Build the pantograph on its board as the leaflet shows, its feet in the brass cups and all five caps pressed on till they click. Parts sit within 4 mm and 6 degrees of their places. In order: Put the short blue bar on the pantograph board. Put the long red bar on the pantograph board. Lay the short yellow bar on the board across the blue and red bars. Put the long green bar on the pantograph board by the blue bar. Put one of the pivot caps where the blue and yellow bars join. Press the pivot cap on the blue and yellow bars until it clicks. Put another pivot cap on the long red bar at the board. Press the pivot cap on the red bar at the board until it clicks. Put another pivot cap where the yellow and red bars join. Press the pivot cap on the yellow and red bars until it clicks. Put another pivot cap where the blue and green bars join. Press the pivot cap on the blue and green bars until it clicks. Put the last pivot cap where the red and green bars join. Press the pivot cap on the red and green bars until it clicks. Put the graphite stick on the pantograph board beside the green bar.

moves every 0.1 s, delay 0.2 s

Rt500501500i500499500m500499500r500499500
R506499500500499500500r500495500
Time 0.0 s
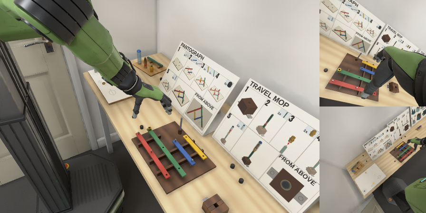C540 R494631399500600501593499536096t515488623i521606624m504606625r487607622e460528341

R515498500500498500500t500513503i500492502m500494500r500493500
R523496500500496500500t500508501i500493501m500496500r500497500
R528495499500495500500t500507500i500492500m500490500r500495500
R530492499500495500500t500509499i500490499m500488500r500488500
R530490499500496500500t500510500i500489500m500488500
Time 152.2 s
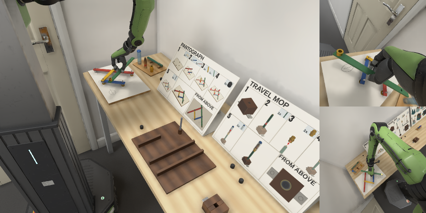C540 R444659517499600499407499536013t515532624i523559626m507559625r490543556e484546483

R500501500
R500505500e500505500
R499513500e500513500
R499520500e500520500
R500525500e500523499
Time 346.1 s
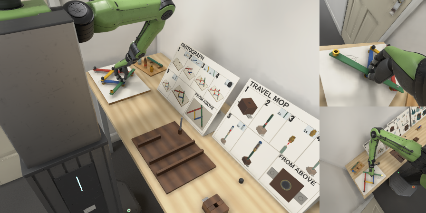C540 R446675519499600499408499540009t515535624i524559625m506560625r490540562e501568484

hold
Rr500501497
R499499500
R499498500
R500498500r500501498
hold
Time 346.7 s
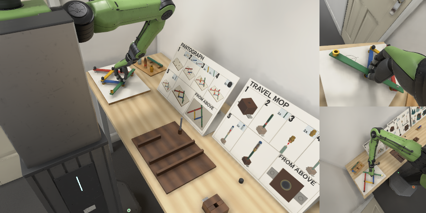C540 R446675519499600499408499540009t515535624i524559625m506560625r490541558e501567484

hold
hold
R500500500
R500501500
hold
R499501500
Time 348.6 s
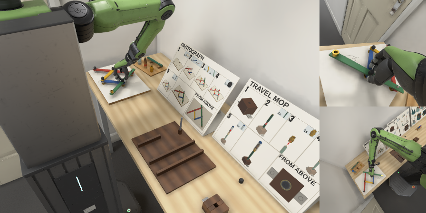C540 R445675519499600499408499540029t515525624i524569625m506569625r490540560e501568484

hold
Rr500500502
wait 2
R500499500
R500494500e500494500
R500486500e500486500
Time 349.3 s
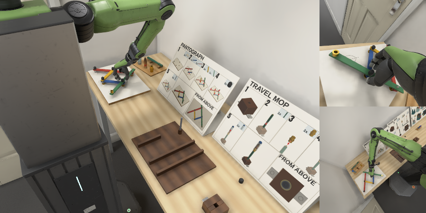C540 R445675519499600499408499540032t515523624i524570625m506570625r490540566e501568484

R500478499e499480501
R500472499e499476502
R501472499e499476502
R501472499e499477501
R502474498e500478500
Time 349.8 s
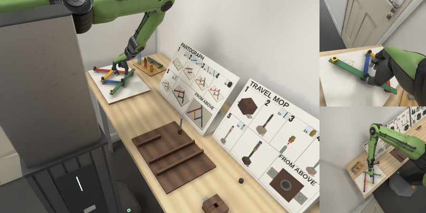C540 R445664520499600499408499540032t515523624i524570625m506570625r490540566e501557485

R502473498e500478500
R502473498e500478500
R501476498e501478499
R501484498e502483498
hold
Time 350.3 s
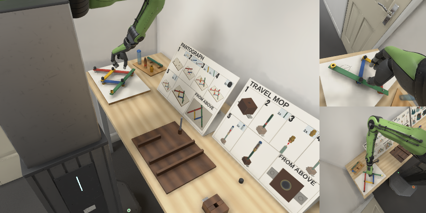C540 R445652520499600499408499540032t515523624i524570625m506570625r490540566e501545484

hold
hold
hold
hold
hold
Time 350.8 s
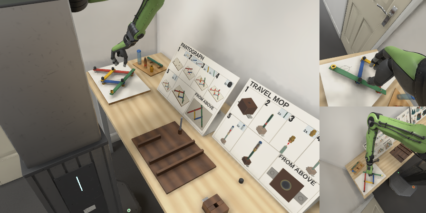C540 R446650519499600499408499540032t515523624i524570625m506570625r490540566e501543484

B500500494
B500500485
B500500475
R501500499 B500500467
B500500458
R501500499 B500500450
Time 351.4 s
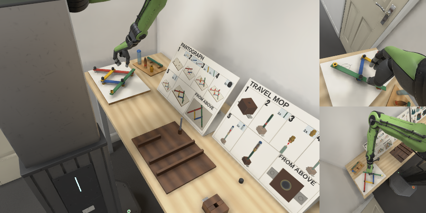C540 R452650517499600499411499545032t515523624i524570625m506570625r490540566e507543478

B500500443
B500500437
B500500431
B500500426
B500500422
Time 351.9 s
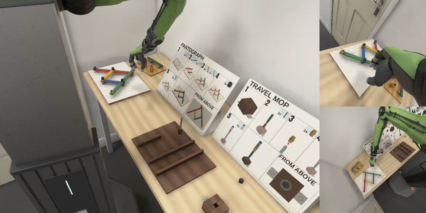C540 R476651505499600500422499562032t515523624i524570625m506570625r490540566e523543454

B500500420
B500500419
R500500500 B500500417
B500500418
B500500419
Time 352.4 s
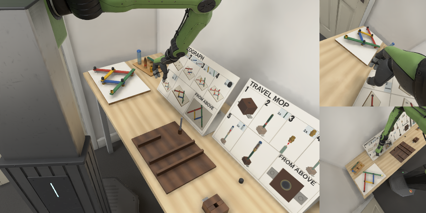C540 R506651480499600500443499582032t515523624i524570625m506570625r490540566e535543417

B500500422
B500500425
B500500430
B500500435
B500500442
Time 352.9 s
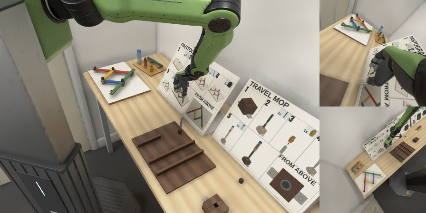C540 R526651448499600500470499595032t515523624i524570625m506570625r490540566e536543380

B500500450
R499499501 B500500458
B500500466
B500500475
B500500484
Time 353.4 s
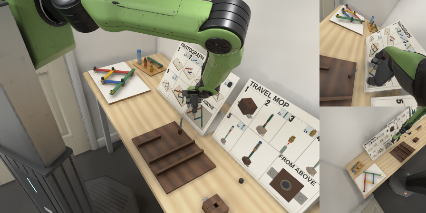C540 R534650424499600501489499599032t515523624i524570625m506570625r490540566e532543357

R500499501
hold
hold
hold
hold
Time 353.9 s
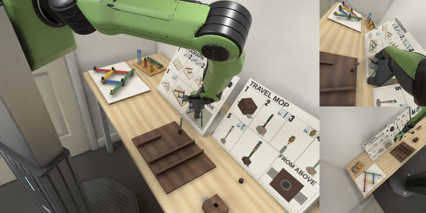C540 R536650419499600501493499600032t515523624i524570625m506570625r490540566e530543353

hold
R506501496
R513502492500501500500
R517503489
R519503488500501500500
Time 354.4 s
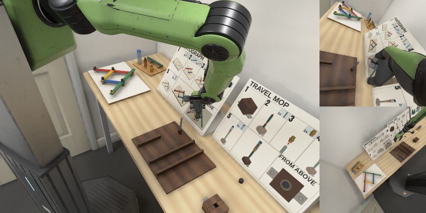C540 R538651418499600501493499600032t515523624i524570625m506570625r490540566e530543353

R519503486500501500500
R519503485500502500500
R520502483
R521502481500501500500
R522501479500502500500
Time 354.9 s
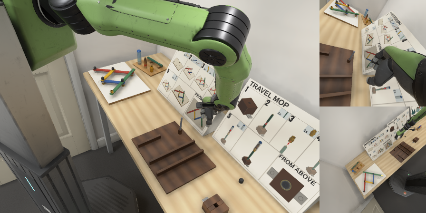C540 R549652410499600501495499600032t515523624i524570625m506570625r490540566e529545351

R521500479
R521499479500502500500
R520498478499502499500
R519497477
R518497476500501500500
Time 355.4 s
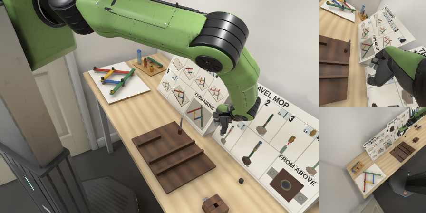C540 R560652398499600501499499600032t515523624i524570625m506570625r490540566e528547348

R516497475500502500500
R515497475500502500500
R514496474
R513495474499502500500
R512494475
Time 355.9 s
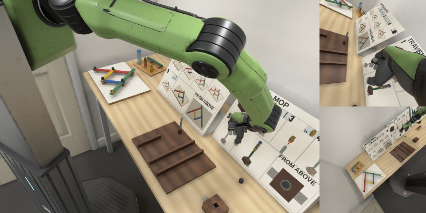C540 R569650385499600501501499600032t515523624i524570625m506570625r490540566e526549346

R511493476
R509492477500501500500
R508493479500502500500t500501500
R507493482
R506494485
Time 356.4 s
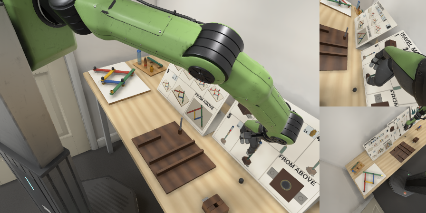C540 R575647372499600501504499600032t515523624i524570625m506570625r490540566e525550344

R503496491499501500500
hold
hold
hold
R500502500
R500506500e500507499
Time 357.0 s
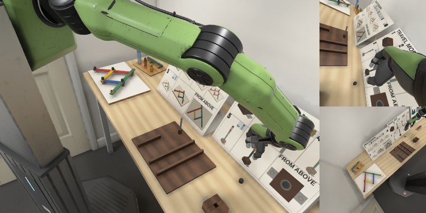C540 R577645368499600500505500600031t515524624i524570625m506570625r490540566e525550344

R500513500e500514500
R500520500e500520500
R501525500e499523499
R501528500e499524498
R500527500e499524499
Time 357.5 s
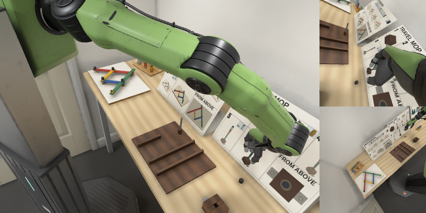C540 R576653368499600500505500600031t515524624i524570625m506570625r490540566e524558343

R500523500e500523499
R501523500501499501500e500522500
R502523501e500522500
R501524501e500522500
R501523500e500522500
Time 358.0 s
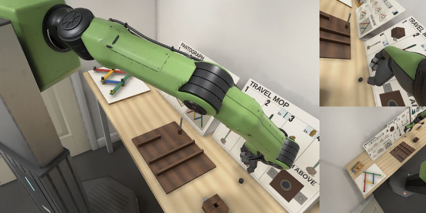C540 R576666368500600500505500600031t515524624i524570625m506570625r490540566e524571343

R501524500e500522500
R501522500e500522500
R501518500e501521501
R501510500
hold
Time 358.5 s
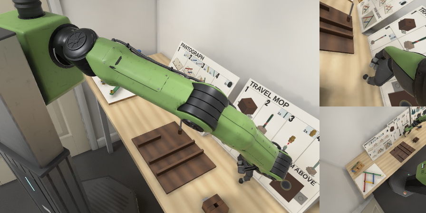C540 R576678368499600501505499600031t515524624i524570625m506570625r490540566e524583343

hold
hold
hold
hold
R500500499
R500499498
